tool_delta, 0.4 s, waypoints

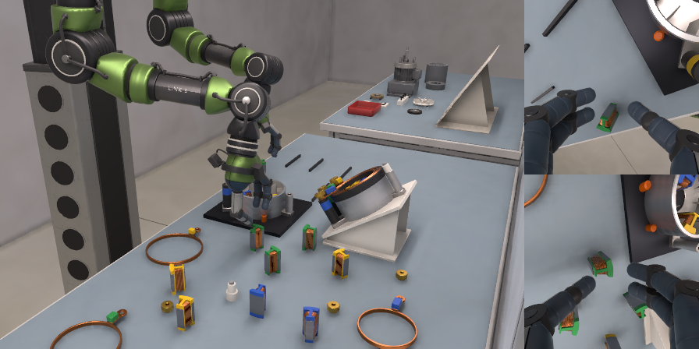R -16 471 939, 18 94 29, 50 -35 80, 33, tips 0 -26 145, 12 25 146, -12 25 146. L 4 465 1262, 27 94 21, -87 33 -36, 34, tips 0 26 145, 12 -25 147, -12 -25 146. Base. Camera 1365, 0 38 92, 100 0 0

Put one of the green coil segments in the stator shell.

R500500500500500500501i500500500m500500500 L472490505496478426501t500500500i500500500m500500500 B500500500
